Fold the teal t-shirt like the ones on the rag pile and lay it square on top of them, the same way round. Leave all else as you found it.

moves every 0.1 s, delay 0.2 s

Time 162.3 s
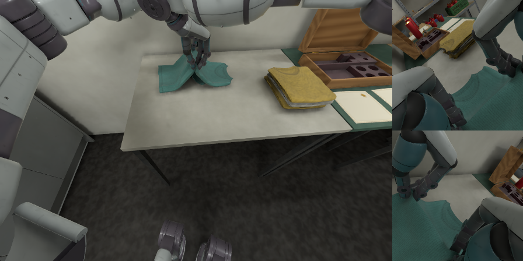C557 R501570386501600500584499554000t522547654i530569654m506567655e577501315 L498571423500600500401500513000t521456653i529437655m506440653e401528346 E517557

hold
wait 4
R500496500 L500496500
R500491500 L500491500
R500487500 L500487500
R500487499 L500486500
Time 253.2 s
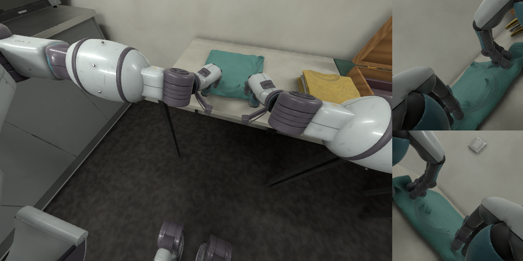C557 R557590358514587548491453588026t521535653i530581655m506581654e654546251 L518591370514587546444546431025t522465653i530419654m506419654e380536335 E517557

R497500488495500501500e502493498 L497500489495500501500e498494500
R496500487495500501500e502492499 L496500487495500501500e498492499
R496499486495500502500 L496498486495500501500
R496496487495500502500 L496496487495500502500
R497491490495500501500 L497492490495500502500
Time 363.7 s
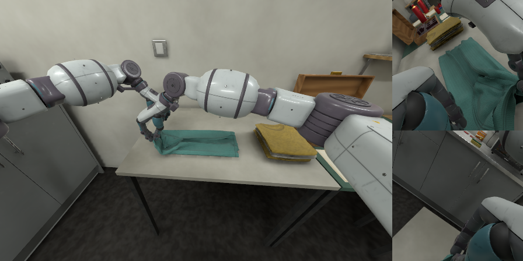C535 R456582366496600500400496504000t520553651i527570655m505565653e587537323 L456583401497600500400497505000t520449653i529435655m505436655e375530310 E503535

Lt502500499i500501499
Li500501500
R501500500 Li500501499m500501500
Lt501497499i500502499
hold
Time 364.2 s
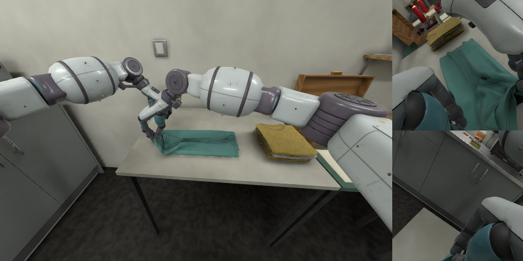C535 R457580366497600500400497504000t520553651i527570655m505565653e589537323 L457581401496600500400496505000t520449653i530435655m506436654e377529311 E503535

R501500500
hold
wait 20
R496503500 L497500500t501498500
R491507500 L493501500500500499500t501503500i500497500m500497500
R488510500500500499500 L490502500t501513501i501487502m500491501
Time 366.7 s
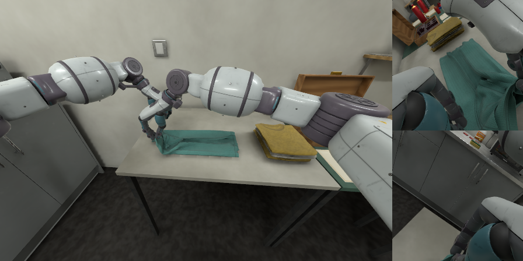C535 R458580366497600500400497504000t520553651i527570655m505565653e589537323 L457581401496600500400496505000t520448652i530435654m506436654e376529311 E503535

R487511500e487499503 L488503500500500498500t501520500i501483501m499476503e493500496
R486512500500501498500 L488503500t500520500i500481500m500482500
R487513500 L488503500500500498500t500513500m500487499
R487513500501500499500 L489505500
R488513501501500499500 L489506500500500499500t501502500i500498500
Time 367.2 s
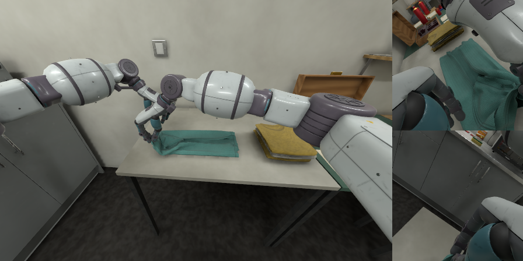C535 R452585366498600500400498505000t520553651i527570655m505565653e584538324 L453582401498600500400498505027t521465653i531419655m505418656e374530309 E503535

R489513501 L490506500500500499500
R490513500 L491506500500501499500t501499500i499501500
R491512500 L492507500
R492512500 L493508500500502500500
R493511500 L494509499
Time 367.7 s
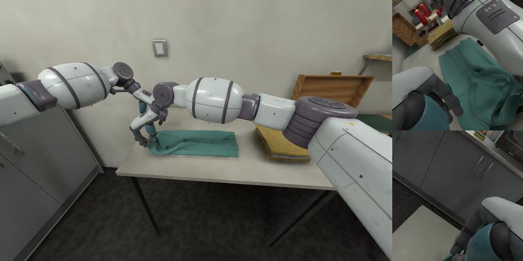C535 R446592366500600500400500505000t520553651i527570655m505565653e578541326 L447585401500600500400500505037t521471653i530413655m505414654e372532308 E503535

R494510500e495502501 L495508499
R495509500 L496508500500501501500
R496507500 L496507500
R498505500 L498504500500501500500
hold
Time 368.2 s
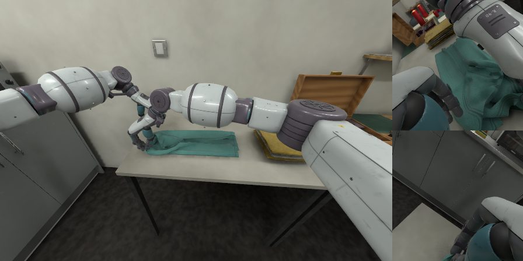C535 R443597366500600501400500505000t520553651i527570655m505565653e575543326 L444589401500600500400500507036t521470653i529414655m505414654e371534307 E503535

L500500500
hold
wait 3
R499500500
hold
hold
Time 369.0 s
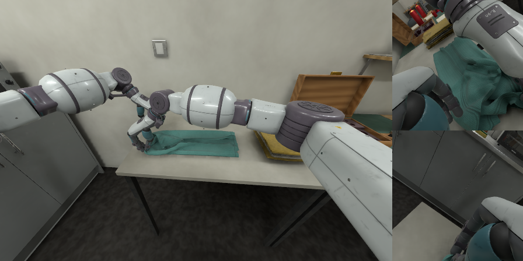C535 R442598366500600501400500505000t520553651i527570655m505565653e574543326 L444590401500600500400500508036t521470653i529414655m505414654e371535307 E503535

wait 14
L502501496500501500500i500502500m500501500
L505502493500503500500t500499500e499497499
L506504490500504500500t500493499i500505499m501502499
L506504491500505500500t500498500i500501500m500501500
L505506492500506500500t500496499i500504499m500502499
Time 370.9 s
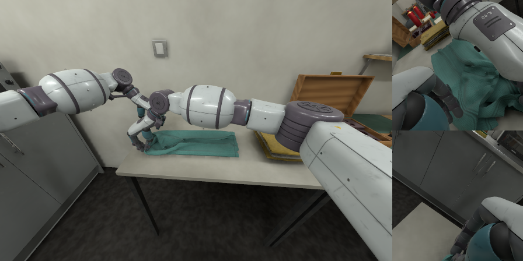C535 R442598366500600501400500505000t520553651i527570655m505565653e574544326 L445591399500600500401500511035t521470653i529415655m505415654e370535307 E503535

L504507494500506500500t500502501i500498501m500500501
L503509495i500499500
L502510497
L501511499
L501511500
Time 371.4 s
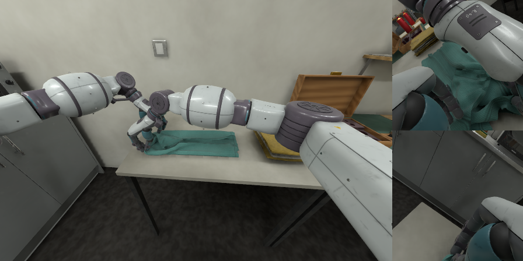C535 R442598366500600501400500505000t520553651i527570655m505565653e574544326 L447595396500600500402500519032t521468653i529416655m506415655e370536307 E503535

L501512500
L500511499
L500507499
hold
hold
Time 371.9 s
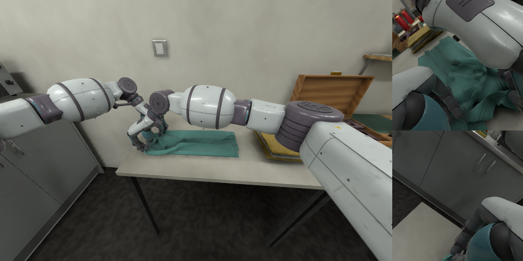C535 R442598367500600501400500505000t520553651i527570655m505565653e574544326 L447600395500600500402500518032t521468653i529416654m506415655e370539307 E503535

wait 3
L500502500
L500504500
L500505500
L500504501
L500504500
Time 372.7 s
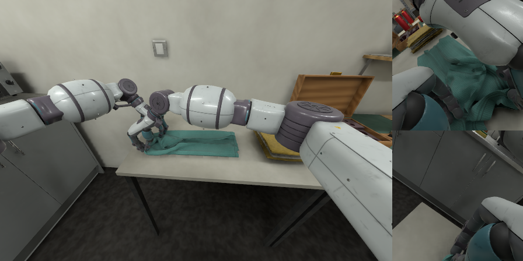C535 R442598367500600501400500505000t520553651i527570655m505565653e574544326 L448601395500600500402500518032t521468653i529417654m506416655e370540307 E503535

L500504500i501499501
hold
L499504500
Li500498501
Li500497500
L500505500
hold
hold
Lm500500499
Li500497501
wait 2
Lm500500501
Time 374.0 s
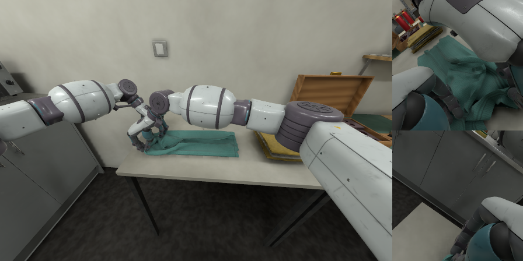C535 R442598367500600501400500505000t520552651i527569655m505565653e574544327 L447601396501600500402501518032t521468653i530416654m506416654e370540307 E503535

hold
Lt500498500i500498501m500499501
Lt500494499i500503500m500503500
Lt500494500i500504500m500505500
Lt500495500i500505500
Lt500497500i500505500m500505500
Lt500496500i500504500m500505500
Lt500496500i500505500m500505500
Lt500496500i500505500m500505500
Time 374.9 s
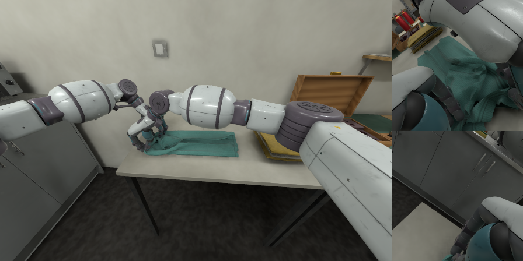C535 R442598367500600501400500505000t520552651i527569655m505565653e574544327 L448601396501600500402501518020t522462653i530422655m506421654e370540307 E503535

Lt500495500m500505500
Lt500495500i500505500m500505500
Lt500495500i500505500m500505500
Lt500494500i500505500m500505500
Lt500494500i500506500m500506500
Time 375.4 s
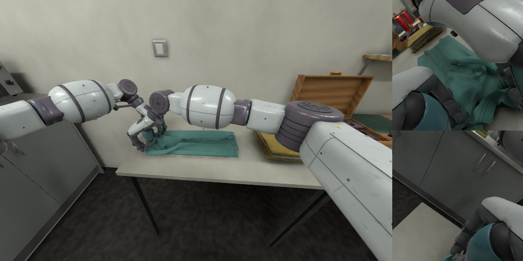C535 R442598367500600501400500505000t520552651i527569655m505565653e574544327 L448601396501600500402501518009t522457654i530428655m506428655e370540307 E503535

Lt500494500i500506500m500506500
Lt500493499i500506499m500506499
Lt500494499i500502499m500507499
Lt500491497i500505498m500503498
Lt501480493i499513495m501506497
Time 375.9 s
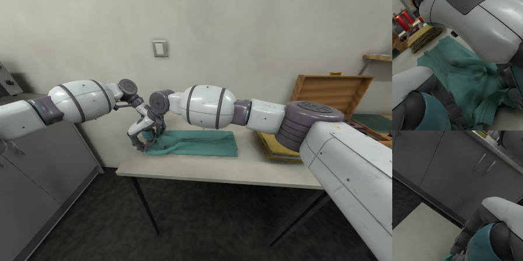C535 R442598367500600501400500505000t520552651i527569655m505565653e574544327 L448601396501600500402501518000t522453655i530433656m506433655e370540307 E503535

Lt503469487i499520492m501509495
Lt504464484i499524489m501510494
L499504500i499524490
L499505500
hold
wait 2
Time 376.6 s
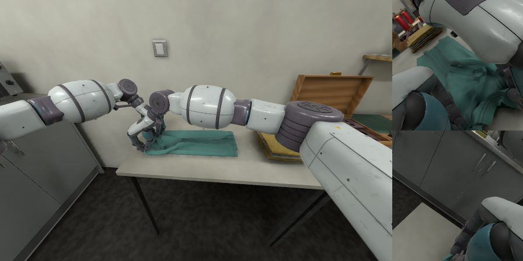C535 R442598367500600501400500505000t520552651i527569655m505565653e574544327 L448601396500600500402500518000t520451654i527433655m506436654e370540307 E503535

hold
hold
hold
L499504501
hold
L500505501
L500505500
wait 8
R500500501 L500502502
R500498501499500500500 L500500504499499501500
R501496501 L500498505499498501500
R502495501 L501495505500497500500
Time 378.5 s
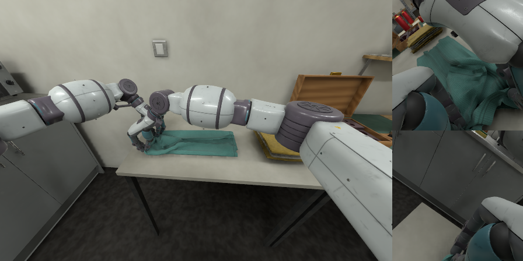C535 R442598367500600501400500505000t520552651i527569655m505565653e574544327 L448601396500600500402500518000t520451654i527433655m506436654e371540307 E503535

R503494501 L501492505500497500500
R504493500 L501490506500497500500
R505492500 L502489507500497500500
R506491500 L502489507
R506490500 L504488506500497500500
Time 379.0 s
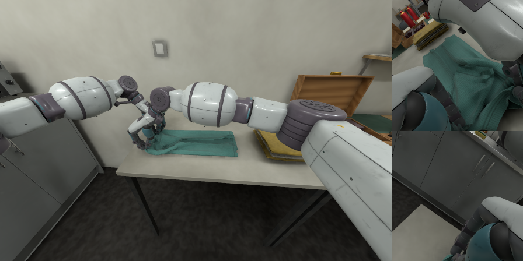C535 R443596367500600500400500505000t520552651i527569655m505565653e575543326 L448598398500600499401500514000t520451654i527433655m506436654e372539308 E503535

R507489500 L505487506500497500500
R509488499 L507487505501497500500
R510487499499500499500e508490499 L509487505501497500500
R511487499e509490499 L511487504e505490503
R511487500e509491498 L512487504500498500500
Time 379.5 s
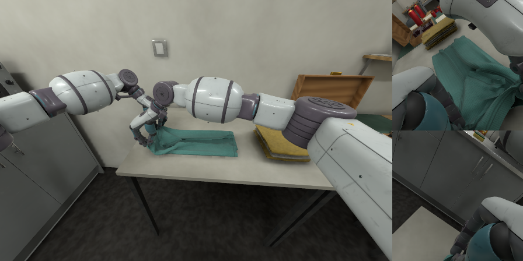C535 R447590366500600500400500505000t520552651i527569655m505565653e578540326 L450591402500600500400500509000t520451654i527433655m506436654e374537310 E503535

R512488499500500500500 L511488503500498500500
R510490499 L510490502500498500500
R506494499 L506494501
hold
hold
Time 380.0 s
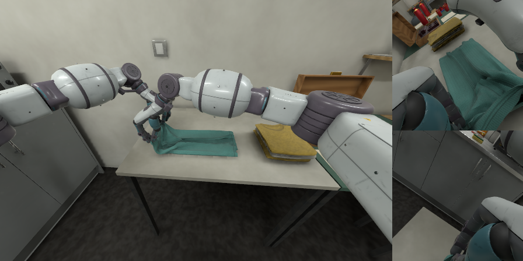C535 R452584366500600500400500505000t520552651i527569655m505565653e583536325 L456585403500600500400500505000t520451654i527434655m506436654e376533311 E503535

hold
hold
hold
R503496500500500501500 L503496500500500501500
R506493500 L506493500
R509490500500500501500 L509490500500500502500
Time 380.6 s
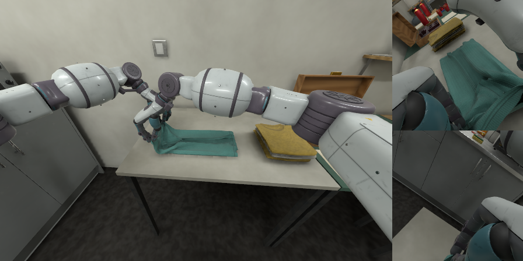C535 R453583366500600499400500505000t520552651i527569655m505565653e583536325 L456585403500600500400500505000t520451654i527434655m506436654e376533312 E503535

R509490499500500502500 L510490500
R510490499 L510489500500500502500
R511490500500500502500 L510489500
R511489500 L511489500500500502500
R511489500500500502500 L511489500
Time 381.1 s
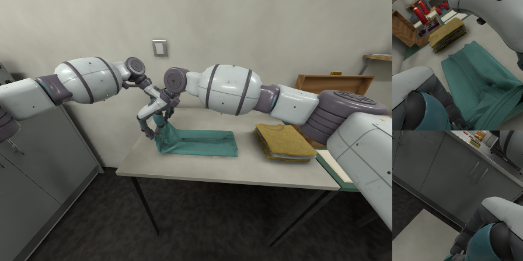C535 R457579366498600500400498505000t520552651i527569655m505565653e588536323 L460580403497600500400497505000t520451654i527434655m506436654e379530313 E503535

R512488499500500502500e512495496 L512488500500500502500
R513488499500500502500e514495495 L513488500
R514488499500500502500e514496495 L514488499500499502500
R515489499500500502500 L514489499500499502500
R515488500500500502500 L515489499500500502500e509488504
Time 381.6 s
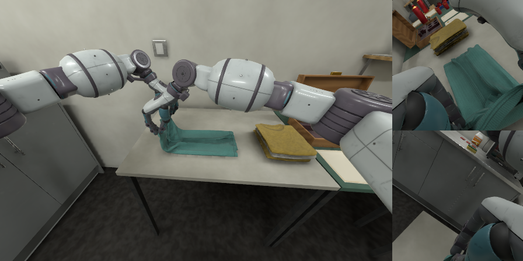C535 R463573366494600500400494505000t520552651i527569655m505565653e594534321 L466574403494600500400494505000t520451654i527434655m506436654e383527316 E503535

R516487500500500502500 L515489500500500502500
R516488499500500502500 L516488500501500502500
R517488499500500503500 L517489499501500503500
R518488499499500503500 L517488499500500503500
R519487500499501503500 L518488500500499503500
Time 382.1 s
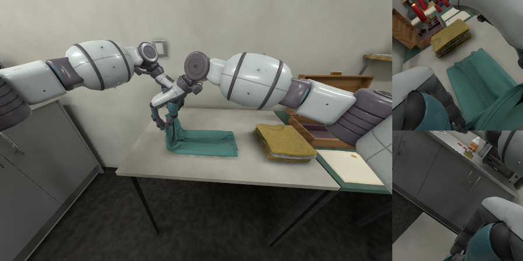C535 R470567365491600501401491505000t520552651i527569655m505565653e602534318 L473569403491600500401491504000t520451654i527434655m506436654e388522318 E503535

R520486500500501503500e518498491 L519488500500499504500
R520486499500501504500e519498490 L519488499501499504500
R521486499500501504500 L521488499501499504500
R522487499499501504500 L521488499501499504500e517486506
R522488499499501504500 L521490499500499504500e519487506
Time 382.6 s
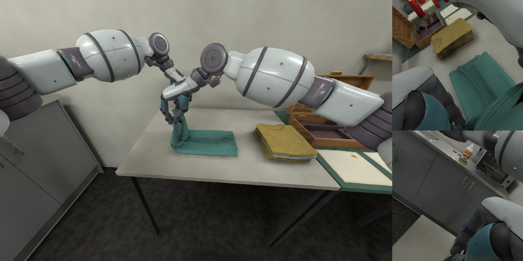C535 R480559365484599501401484506000t520552651i527569655m505565653e611534313 L483562402484599501401484503000t520451654i527434655m506436654e395517321 E503535

R523490500500501504500 L520491500500499504500e519489506
R522492499500501504500 L521494500500499504500e519490505
R522495499500501504500 L521497499501499504500
R522500499499501504500 L522499499501499504500
R522504500499501505500 L521502499501499504500
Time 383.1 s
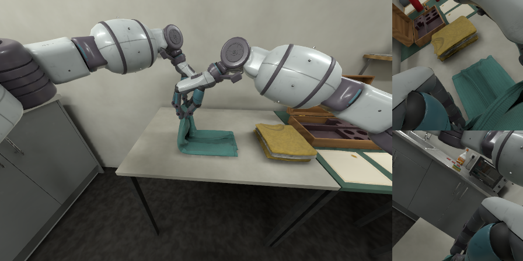C535 R492554364477597501403477508000t520552651i527569655m505565653e621536307 L493558402477597500403477501000t520451654i527434655m506436654e405511324 E503535

R522507500499502505500 L521506500501499505500
R522510500499502505500e520512483 L521509500501499505500
R521511499500502505500 L522511499500500505500
R522514499500502505500 L521512499500500505500e523496505
R521515499499502504500 L520514499501499505500
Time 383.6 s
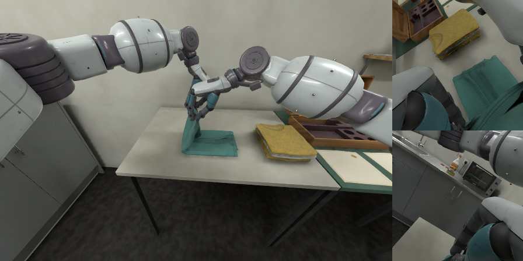C535 R502557364469595501406469511000t520552651i527570655m505565653e631542299 L504561402469595501405469499000t520451654i527434655m506436654e414509327 E503535

R520516499499502505500 L519513500501499504500
R519514499500501505500 L519513499501499504500
R519515499499501504500 L517513500501499504500
R518513500499502504500e513508484 L518512499501499504500
R517512500499502504500 L516511500500500504500
